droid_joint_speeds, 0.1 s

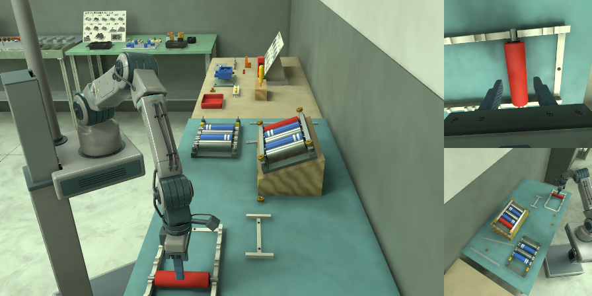R joints 78 55 -17 79 19 49 -66, 83 -611 923, 0 1 -100, -57 -82 -1, 54. Torso joints 614. Base. Camera -188 -1313 1637, 44 77 -46, 86 -51 -3

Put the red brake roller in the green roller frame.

[0.00, 0.01, 0.00, -0.01, 0.00, 0.01, 0.00, 0.51, 0.000, 0.000, 0.000, 0.00]
